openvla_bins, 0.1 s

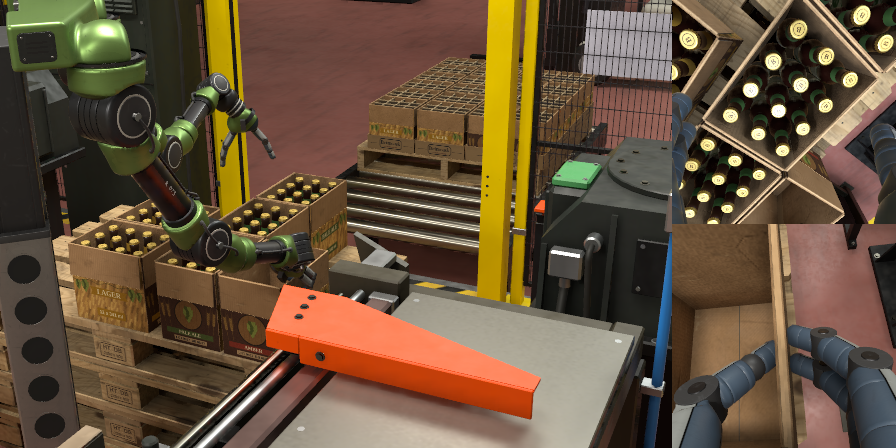R -88 157 2458, 31 47 83, 89 16 -42, 1, tips 0 -9 145, 12 9 147, -12 10 145. L -265 -198 2765, 8 89 45, 99 -13 10, 126, tips 0 75 145, 12 -74 147, -12 -74 147. Camera 1862, -2 -92 -38

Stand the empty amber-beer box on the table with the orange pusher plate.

128 127 127 128 128 128 0 128 128 128 128 128 128 128 128 128 128 128 128 128 128 128 255 128 128 128 128 128 128 128 128 128
